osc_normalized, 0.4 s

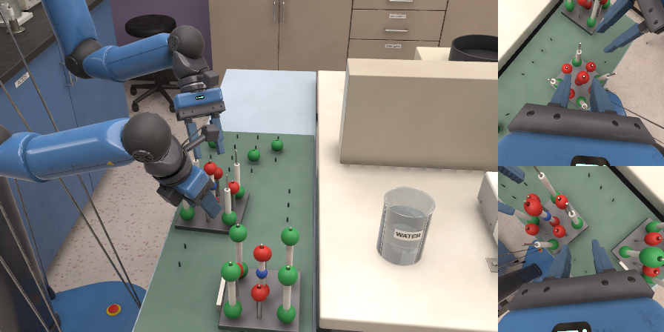R 527 -154 123, 23 41 -88, 87 -50 0, 41. L 506 -25 158, 29 -50 -82, -86 -50 0, 37. Base. Camera 752 -860 714, -16 81 -57, 98 18 -2

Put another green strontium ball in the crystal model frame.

[0.056, 0.456, 0.313, 0.000, 0.000, 0.000, 0.12, -0.091, 0.443, 0.158, -0.123, -0.071, -0.041, 0.12, 0.000, 0.000, 0.000]
